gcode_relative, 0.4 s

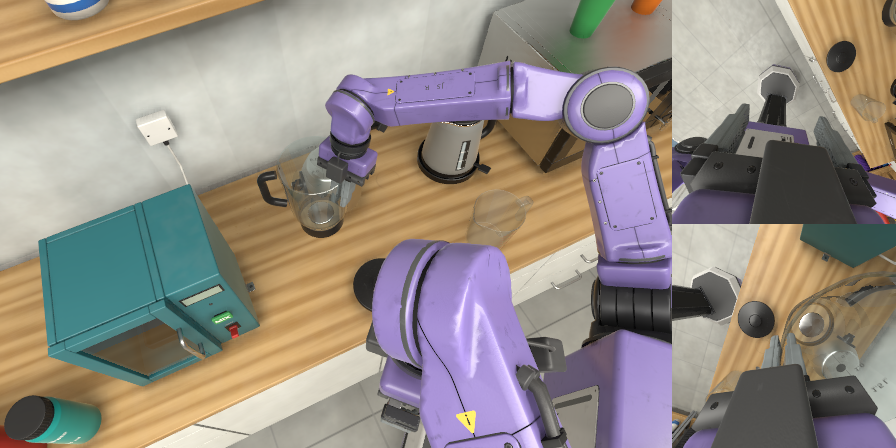R 563 -329 328, 7 22 -97, 98 -19 3, 10. L 360 -18 548, 0 0 -100, 0 -100 0, 94. Camera 381 78 1008, 22 -44 -87, -93 -35 -5

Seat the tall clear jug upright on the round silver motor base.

T1 G91 G1 X33.5 Y-59.9 Z-1.2 A0.2 B0.4 C-16.6 S0.0
